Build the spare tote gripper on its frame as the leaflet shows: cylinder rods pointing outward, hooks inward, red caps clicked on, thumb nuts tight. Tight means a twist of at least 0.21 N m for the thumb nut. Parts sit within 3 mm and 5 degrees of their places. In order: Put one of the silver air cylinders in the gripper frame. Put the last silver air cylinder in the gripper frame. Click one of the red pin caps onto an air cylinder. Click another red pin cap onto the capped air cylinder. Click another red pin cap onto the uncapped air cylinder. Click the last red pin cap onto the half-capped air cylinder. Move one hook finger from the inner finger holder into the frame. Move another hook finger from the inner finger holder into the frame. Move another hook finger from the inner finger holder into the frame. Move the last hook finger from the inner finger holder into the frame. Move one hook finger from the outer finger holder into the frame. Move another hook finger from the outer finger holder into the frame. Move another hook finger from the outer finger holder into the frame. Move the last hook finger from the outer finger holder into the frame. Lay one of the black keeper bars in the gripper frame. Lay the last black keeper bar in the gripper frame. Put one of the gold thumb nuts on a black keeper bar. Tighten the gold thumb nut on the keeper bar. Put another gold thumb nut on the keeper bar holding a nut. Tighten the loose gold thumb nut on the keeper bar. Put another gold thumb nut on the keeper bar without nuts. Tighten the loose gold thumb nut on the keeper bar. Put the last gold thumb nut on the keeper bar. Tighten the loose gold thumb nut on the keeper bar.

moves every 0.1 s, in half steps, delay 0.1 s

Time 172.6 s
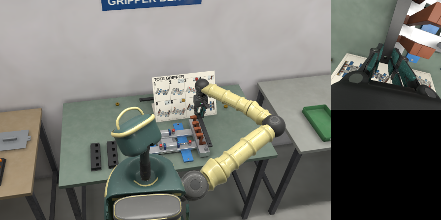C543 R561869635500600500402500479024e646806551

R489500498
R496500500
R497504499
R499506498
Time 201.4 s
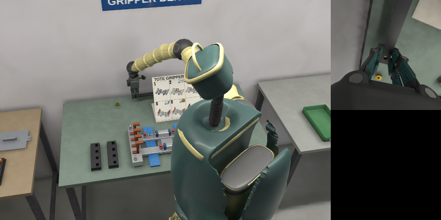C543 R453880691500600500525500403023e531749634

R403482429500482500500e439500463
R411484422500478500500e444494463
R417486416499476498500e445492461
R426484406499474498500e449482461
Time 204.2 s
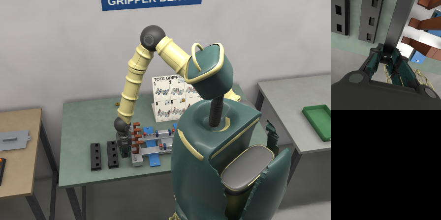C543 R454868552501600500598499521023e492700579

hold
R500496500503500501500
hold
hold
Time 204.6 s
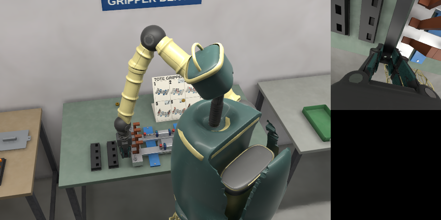C543 R454868552500600500598500521023e493700579

R500500500
R500500500503500501500
hold
hold
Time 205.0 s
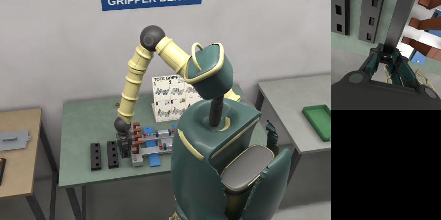C543 R454868552500600500598500521023e492700578

R523502504
R544506509
R551506511
R546504509e498490484
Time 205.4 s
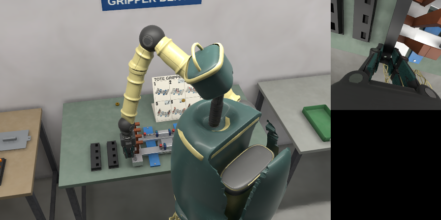C543 R460869553500600500598500521023e492698576

R533504507e502498499
R521504505e499500498
R510502503e499500496
R502502499e497500491
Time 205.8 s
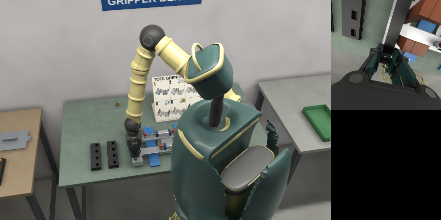C543 R466870554500600500598500521023e492697575

R499504498e496504495
R500506500e496506501
R501508502e496508506
R501508502e498510507
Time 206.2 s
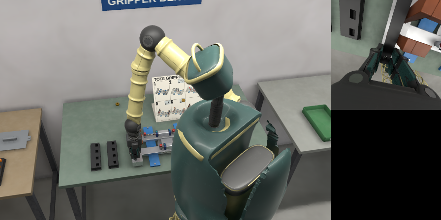C543 R467872554500600500598500521023e492698577

Re498504501
Re498500494
R499498498e497498491
Re497498491
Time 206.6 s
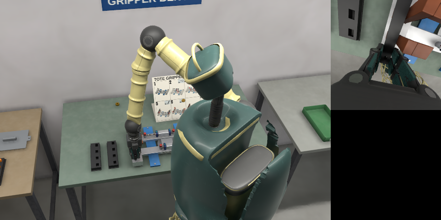C543 R467873554500600500598500521023e492700579

Re497496491
Re497496491
R500500500
R500510500e496512508
R500520500e496524517
R498522501e495524515
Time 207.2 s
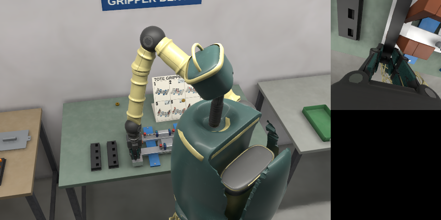C543 R467874554500600500598500521023e492702580

R500518500
R499510498
R500504500
hold
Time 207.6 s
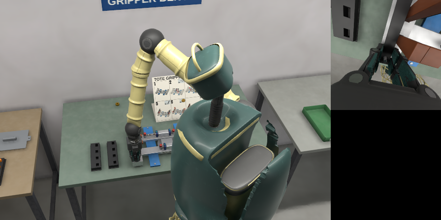C543 R467878554500600500598500520024e491706583

hold
R500504500500500500515
R500504500500500500512
hold
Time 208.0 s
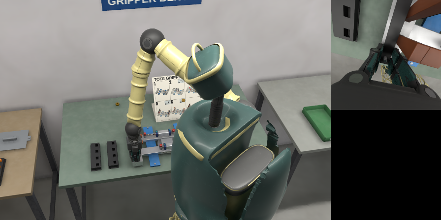C543 R467878554500600499598500520026e492706584

hold
hold
hold
hold
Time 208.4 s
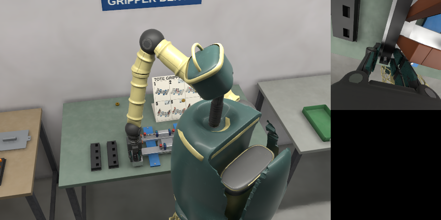C543 R467878554500600500598500520036e491707583

hold
hold
R500462500
R500422500
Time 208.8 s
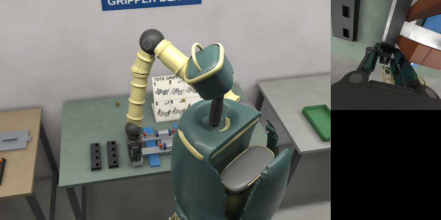C543 R467878554500600500598500520036e491707583

R500394500
R503382503500500500508
R508388516500496500500
R517408534499488498500
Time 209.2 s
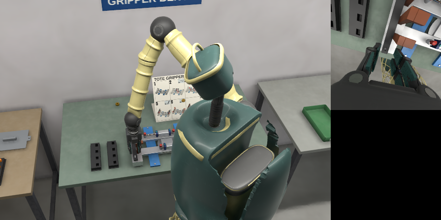C543 R467857555499600500598501521038e506691589

R531436567499480498500
R546458600499476498500
R555472614497472499500
R556476616497468499500
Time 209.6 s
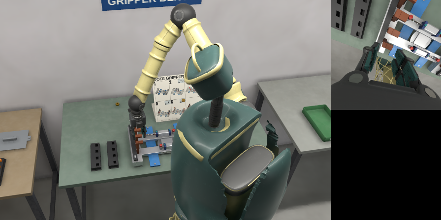C543 R473842568499600500594500534044e529684604

R555476614499466498500
R555474612501466497500
R555474612501464497500
R553474615499462498500
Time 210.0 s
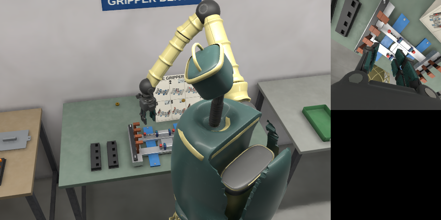C543 R485836594500600499583501556044e559688622

R554476616500462500500
R556476616500460500500
R555474612499460498500
R552474611499460498500
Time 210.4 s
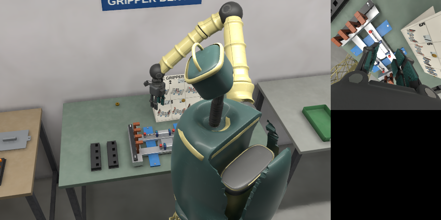C543 R498831619499600497562502578044e588695631

R553474615500460500500
R553474615502460499500
R553476615502462499500
R553474615500462500500
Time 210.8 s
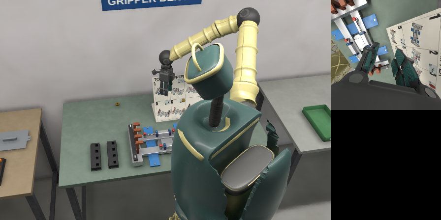C543 R510826644500600496536503593044e610704634

R551474613500464500500
R551472613502464499500
R553472613501466497500
R553472615499468498500
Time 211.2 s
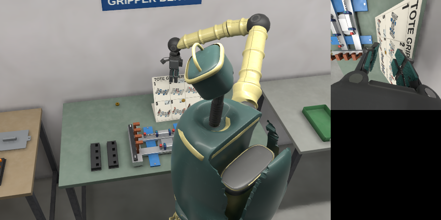C543 R522820669500600496508504600044e624712635

R552474615500472500500
R551478613502474499500
R552490611502480499500
R548510606502488499500
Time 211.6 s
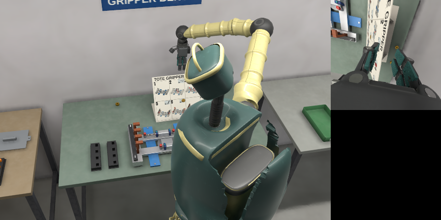C543 R534816694500600495485505599044e628718636

R534548581
R519582551
R507608523
R498620507
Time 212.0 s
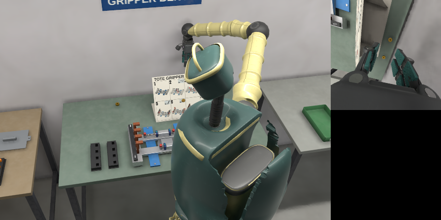C543 R542826711501600494480506598044e625725639

R498626501
R497626499
R495628498
R493624498e455550517
